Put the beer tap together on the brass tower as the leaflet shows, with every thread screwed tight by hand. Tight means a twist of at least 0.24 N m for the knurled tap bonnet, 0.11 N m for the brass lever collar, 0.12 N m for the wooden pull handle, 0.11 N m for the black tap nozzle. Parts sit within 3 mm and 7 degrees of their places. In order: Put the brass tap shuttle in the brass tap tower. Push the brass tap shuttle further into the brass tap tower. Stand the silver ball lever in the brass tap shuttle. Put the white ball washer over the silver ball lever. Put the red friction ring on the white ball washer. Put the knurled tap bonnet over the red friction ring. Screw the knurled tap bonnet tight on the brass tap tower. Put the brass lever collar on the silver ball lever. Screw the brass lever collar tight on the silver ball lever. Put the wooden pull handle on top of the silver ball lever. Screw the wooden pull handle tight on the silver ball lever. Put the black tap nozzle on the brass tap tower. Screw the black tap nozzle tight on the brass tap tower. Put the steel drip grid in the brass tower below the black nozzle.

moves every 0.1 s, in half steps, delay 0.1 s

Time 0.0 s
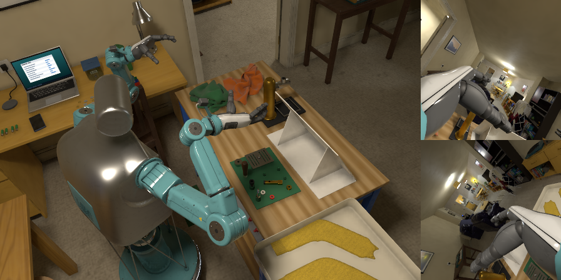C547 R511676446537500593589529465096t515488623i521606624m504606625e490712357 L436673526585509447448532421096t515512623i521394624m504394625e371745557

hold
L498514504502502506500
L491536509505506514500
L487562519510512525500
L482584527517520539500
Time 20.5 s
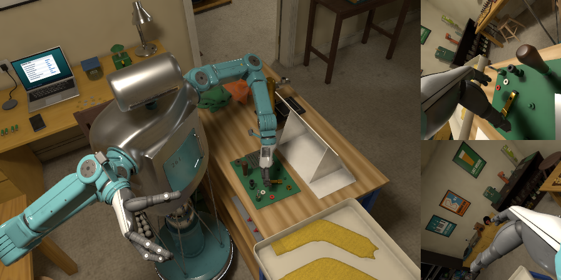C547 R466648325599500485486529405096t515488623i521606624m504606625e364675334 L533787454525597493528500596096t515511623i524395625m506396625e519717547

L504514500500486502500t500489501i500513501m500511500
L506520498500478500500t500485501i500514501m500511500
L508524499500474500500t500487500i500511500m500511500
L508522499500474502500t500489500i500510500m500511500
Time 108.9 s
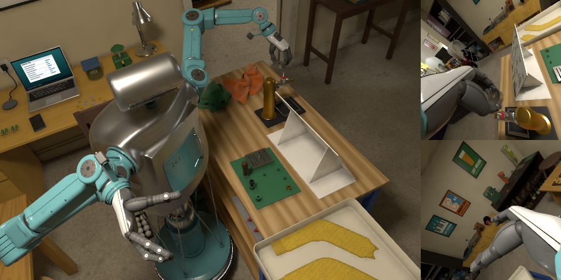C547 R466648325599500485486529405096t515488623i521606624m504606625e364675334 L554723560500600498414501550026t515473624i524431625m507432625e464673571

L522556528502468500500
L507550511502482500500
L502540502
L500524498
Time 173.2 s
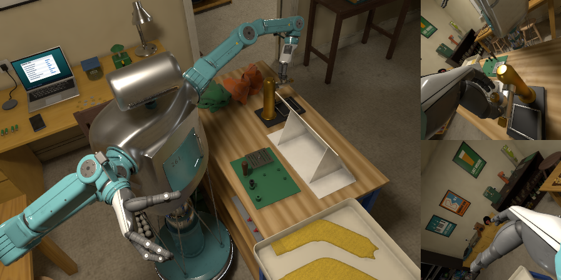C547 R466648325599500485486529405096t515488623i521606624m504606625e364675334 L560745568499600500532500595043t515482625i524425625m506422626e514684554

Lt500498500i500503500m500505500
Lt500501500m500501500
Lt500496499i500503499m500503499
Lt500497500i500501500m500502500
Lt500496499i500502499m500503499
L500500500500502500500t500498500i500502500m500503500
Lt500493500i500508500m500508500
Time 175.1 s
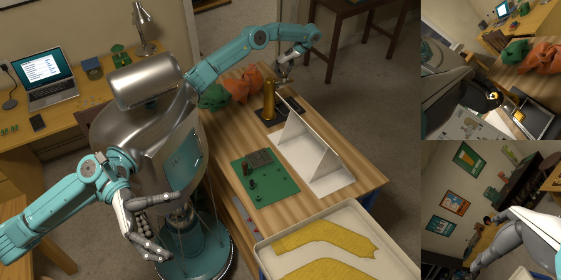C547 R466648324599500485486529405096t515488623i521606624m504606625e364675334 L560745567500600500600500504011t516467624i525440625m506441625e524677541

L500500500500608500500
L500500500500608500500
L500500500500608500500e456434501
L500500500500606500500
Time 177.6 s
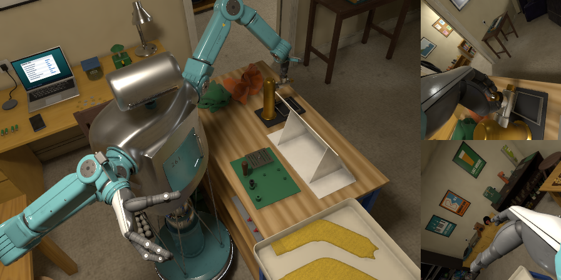C547 R466648325599500485486529405096t515488623i521606624m504606625e364675334 L560745567500600500490500400025t516473624i525433625m505433625e503648544

L500502502500380502500
L500500502500382502500
L500500500500382500500
L500500500502382500500
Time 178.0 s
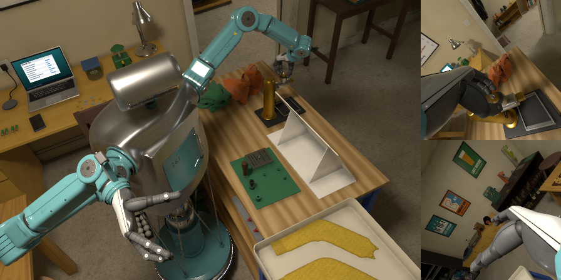C547 R466648325599500485486529405096t515488623i521606624m504606625e364675334 L560745567500600500571500430033t515477624i524430625m506430625e516661541

L500502502500380500500
L500502502500380500500
L500500502500382500500
L500498502500386500500
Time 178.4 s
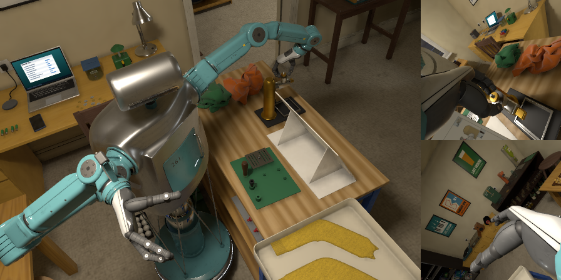C547 R466648325599500485486529405096t515488623i521606624m504606625e364675334 L560745567500600500599500510033t515477624i524430625m506430625e524678541

L500498504500402500500
L500500504500420500500
L500500502500428498500
L500500498500430498500e461452541
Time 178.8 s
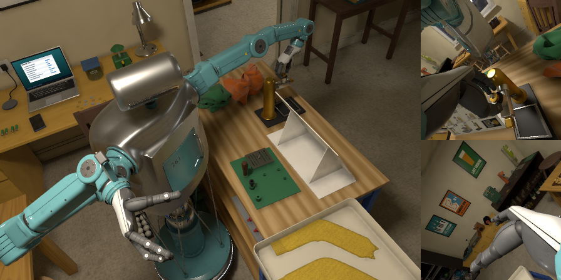C547 R466648325599500485486529405096t515488623i521606624m504606625e364675334 L560745568499600500567501574033t515477624i524430625m506430625e523690546

L498502498500430500500e460444531
L498500502502428500500e458438527
L500500500500422500500
L500500500500410500500
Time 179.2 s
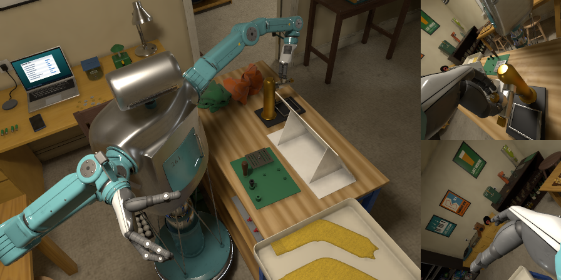C547 R466648325599500485486529405096t515488623i521606624m504606625e364675334 L560745568500600500521500598033t515477624i524430625m506430625e515679553

L498498502500406500500e450418502
L496498504500424500500
L496500504500450500500
L500500502500476500500
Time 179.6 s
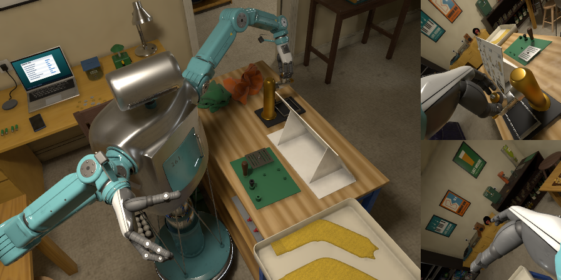C547 R466648325599500485486529405096t515488623i521606624m504606625e364675334 L560745568499600500460500592033t515477624i524430625m506430625e505664554

hold
L500500500
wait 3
Lt500498500i500503500m500503500
Lt500493500i500508500m500508500
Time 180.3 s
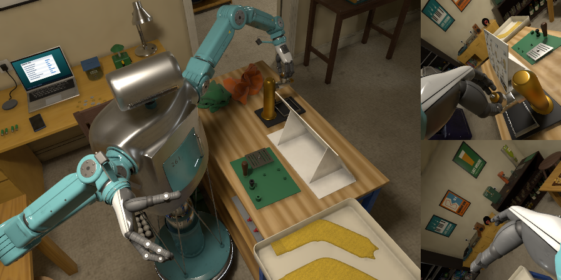C547 R466648325599500485486529405096t515488623i521606624m504606625e364675334 L560745568499600500451500587033t515477624i524430625m506430625e503662554

Lt500489500i500512500m500512500
L500500500500506500500t500490500i500510500m500510500
L500500500500522500500t500492501
L500500500500540500500t500498499i499502499m500502498
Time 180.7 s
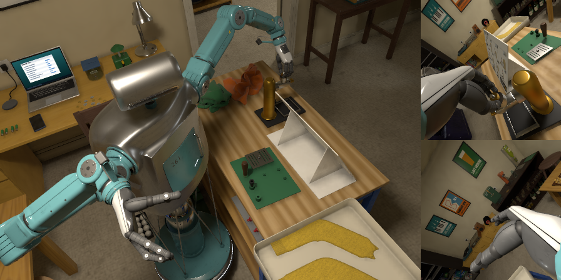C547 R466648325599500485486529405096t515488623i521606624m504606625e364675334 L560745568499600500452500588016t516469624i525439626m506439626e504662554

L502502500500566500500t501490496i498506497m500505496
L502502500500586500500t501483493i498509496m500508495
L502500500500584500500t501481493i498510496m500508496
L500500502500574500500
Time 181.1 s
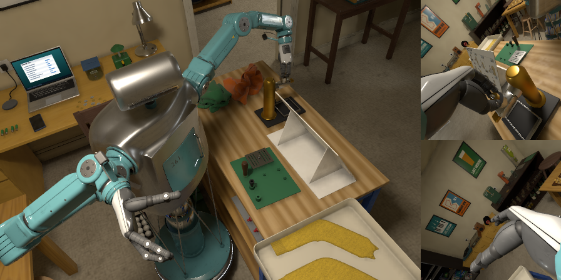C547 R466648325599500485486529405096t515488623i521606624m504606625e364675334 L560745568500600500495500600014t516469624i524439625m506440624e510673555

L500498502500568500500t500481493i498512496m500509497
L500498502500566500500
L500500500500570500500
L500500500500572500500
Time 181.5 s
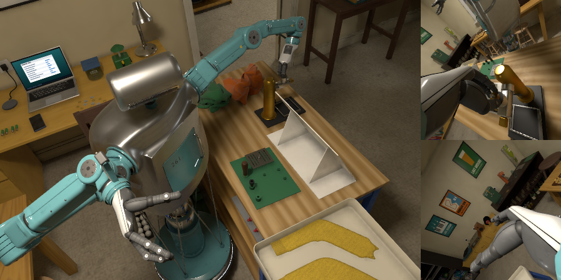C547 R466648324599500485486529405096t515488623i521606624m504606625e364675334 L560745568500600500546500589012t517467623i525439625m506440625e519685550

L500500500500580500500
L500500500500594500500
L500500500500606500500
L500500500500610500500
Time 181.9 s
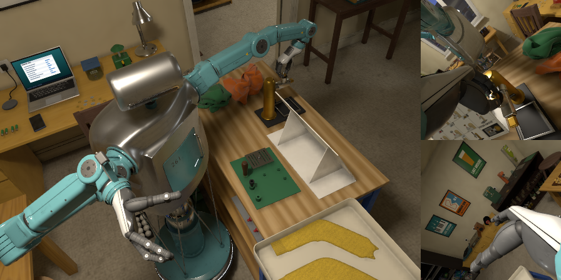C547 R466648325599500485486529405096t515488623i521606624m504606625e364675334 L560745568500600500588500548012t516467623i525440625m506440625e526686542

L500500500500610500500
L500500500500610500500
L500500500500610500500
L500500500500608500500e458428503
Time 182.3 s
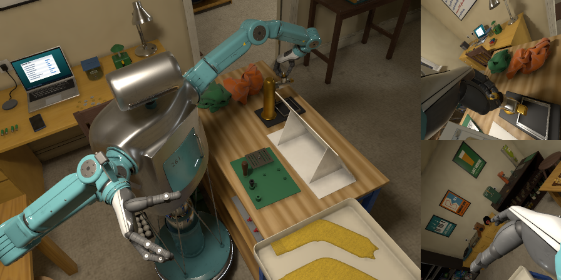C547 R466648325599500485486529405096t515488623i521606624m504606625e364675334 L560745567499600500595501469012t516467623i525441625m507440625e523668538

L500500500500608500500
L500500500500608500500
L498500500500610500500
L498500500500610500500
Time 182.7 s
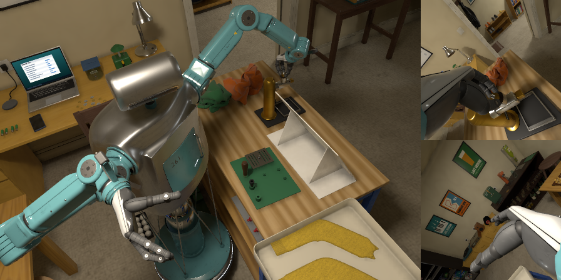C547 R466648325599500485486529405096t515488623i521606624m504606625e364675334 L560745567499600500544501410012t516468623i525441625m507440625e513654539

L498500500498608500500e427466537
L500500500498608500500
L500500500498596500500
L498500500500568500500
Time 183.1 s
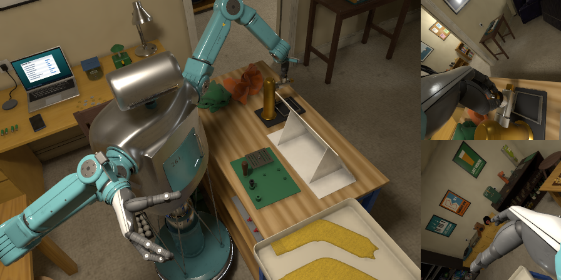C547 R466648325599500485486529405096t515488623i521606624m504606625e364675334 L560745567499600500465500406012t516467623i525441625m506441625e499646545

L498500500500538500500
L500500500500516500500
hold
hold
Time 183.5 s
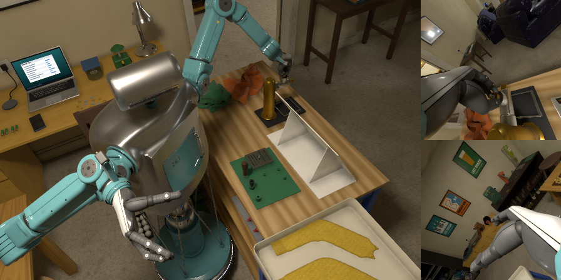C547 R466648325599500485486529405096t515488623i521606624m504606625e364675334 L560745567499600500435500424011t517467623i525440625m507440625e493645547

hold
Lt500490497i498506498m500505498
Lt500499500i500501500m500501500
L500500500500492500500t500501500i500499500m500499500
L500500500500484500500t500502500i500499500m500499500
L502500500500466500500t500502500i500498500m500498500
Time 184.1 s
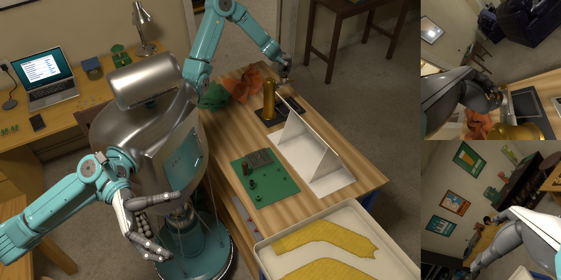C547 R466648325599500485486529405096t515488623i521606624m504606625e364675334 L560745567499600501437500422015t517468624i526438626m506439626e493645547

L502500500500448498500t500502500i500498500m500498500
L502500500500418498500t499508500i500492499m500491499
L502500500500394500500t499508500i499492499
L502502500500382502500i498494500m500494500e572542477
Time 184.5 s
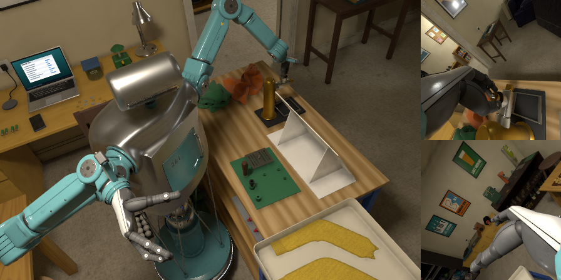C547 R466648325599500485486529405096t515488623i521606624m504606625e364675334 L560745567500600500479500402025t516473624i526434625m507433625e499647545

L502502500500380500500t499502501
L502502498500380500500
L500500500500380500500
L500502500500382502500t500499500
